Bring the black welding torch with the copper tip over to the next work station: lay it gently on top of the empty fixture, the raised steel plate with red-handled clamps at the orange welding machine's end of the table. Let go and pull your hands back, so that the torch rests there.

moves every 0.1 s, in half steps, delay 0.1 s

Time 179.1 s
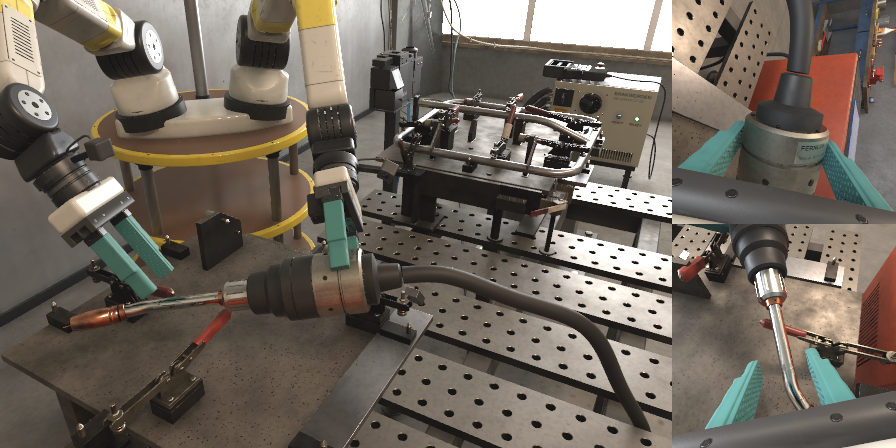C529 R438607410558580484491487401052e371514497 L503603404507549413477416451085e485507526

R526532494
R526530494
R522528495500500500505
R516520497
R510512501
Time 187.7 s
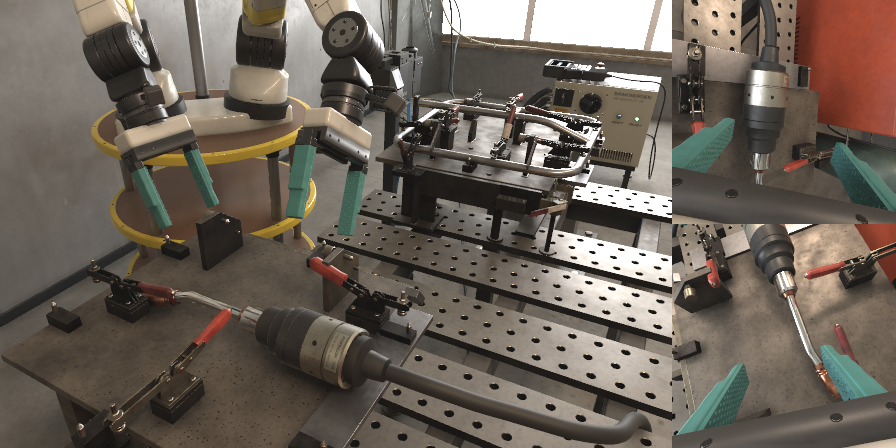C529 R440599450536588470437500422082e384480527 L493590422482579442444443440110e473495532

R495488510
hold
L500498502
hold
R500498502
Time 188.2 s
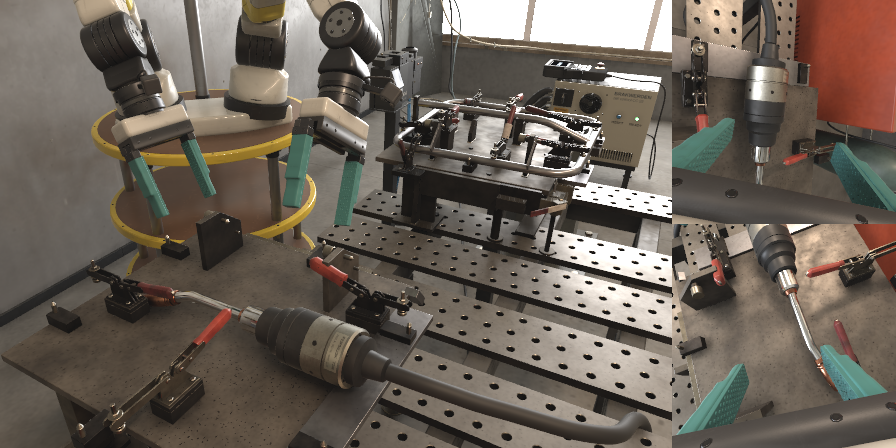C529 R439597452536589471437500422082e383478530 L493588424481580442444443440110e472492534

hold
L502500502
hold
L500500504
hold
L500498502
hold
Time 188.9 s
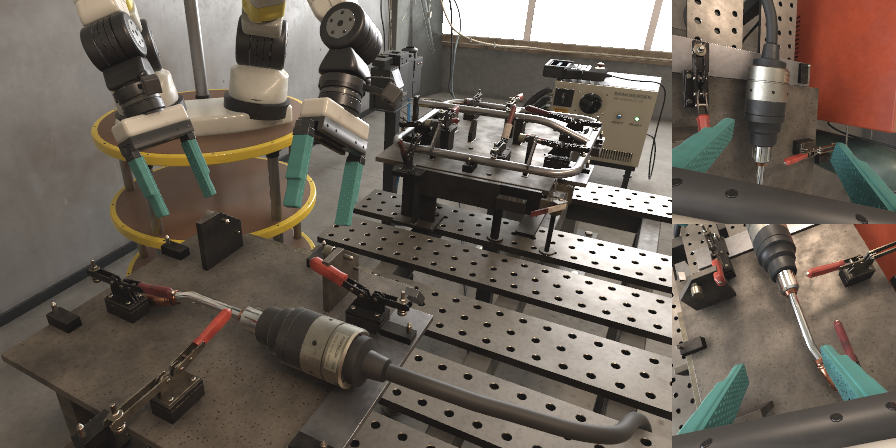C529 R439597452536589471437500422082e383478530 L493588424481580442444443440110e473492535

hold
hold
hold
hold
hold
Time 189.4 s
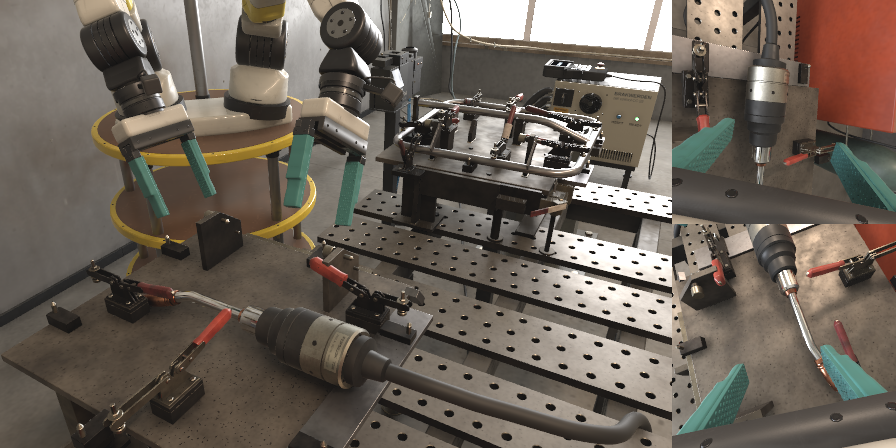C529 R439597452536589471437500422082e383478530 L493588424481580442444443440110e473492534

done
